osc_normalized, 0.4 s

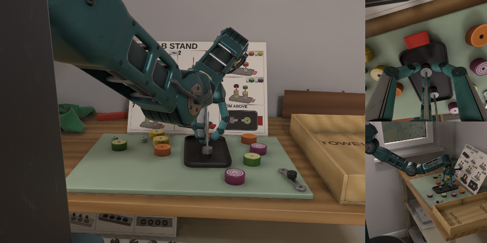R 608 -203 45, 0 0 -100, -71 -70 0, 29, tips 0 -23 152, 20 12 153, -20 11 153. Camera -232 -166 331, 96 3 -28, 3 -100 0

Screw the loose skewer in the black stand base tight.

[0.002, 0.000, 0.001, -0.004, 0.009, 0.811, 0.60, 0.000, 0.000, 0.000, 0.000, 0.000, 0.000, 0.000, 0.000, 0.000]
